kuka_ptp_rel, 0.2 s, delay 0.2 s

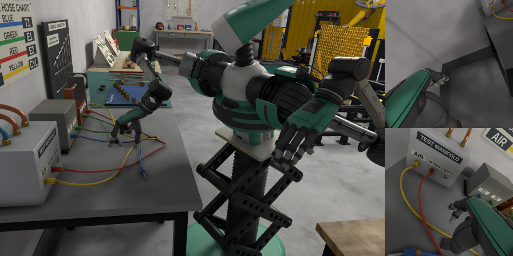R joints 122 40 -111 127 60 -88 124, 479 -103 88, 9 9 -99, 85 -53 3, 51, tips 15 21 125, 24 102 126, 6 71 126, -10 40 66, -21 39 60. L joints 135 132 -74 143 102 -95 12, 261 402 233, 0 0 -100, -100 0 0, 96, tips 15 12 123, 21 -106 124, 4 -106 125, -13 -107 122, -28 -104 102. Torso joints 179. Base. Camera 775 761 520, -51 -78 -38, -85 53 5

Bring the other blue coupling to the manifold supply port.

R: PTP_REL {A1 0.25, A2 -2.77, A3 -0.93, A4 -0.17, A5 -0.62, A6 2.22, A7 -3.71}
R: GRIP(44.9)
R: SET_thumb({thumb_x 0.0, thumb_y 1.3, thumb_z 0.8})
R: SET_middle({middle_x 0.0, middle_y -1.1, middle_z 0.4})
L: PTP_REL {A1 0.07, A2 -0.12, A3 0.22, A4 -0.03, A5 0.16, A6 -0.15, A7 0.10}
